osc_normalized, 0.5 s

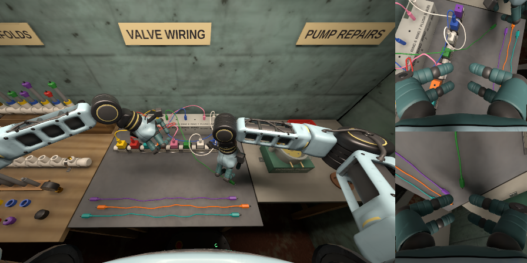R 353 -132 100, -17 -25 -95, 78 -63 3, 22, tips 19 -19 109, 19 19 109, -19 19 109, -19 -19 109. L 440 115 189, 15 -56 -81, -97 -26 0, 22, tips 19 19 109, 19 -19 109, -19 -19 109, -19 19 109. Base. Head 0 49. Camera 132 1 590, 66 0 -75, 0 -100 0

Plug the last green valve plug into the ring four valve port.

[-0.061, -0.082, -0.303, -0.090, 0.103, 0.029, 0.61, 0.000, 0.000, 0.000, 0.000, 0.000, 0.000, 0.000, 0.000, 0.000, 0.000, 0.000, 0.000, 0.000, 0.000, 0.000, 0.000, 0.000, 0.000, 0.61, 0.000, 0.000, 0.000, 0.000, 0.000, 0.000, 0.000, 0.000, 0.000, 0.000, 0.000, 0.000, 0.000, 0.000, 0.000, 0.000, 0.000]
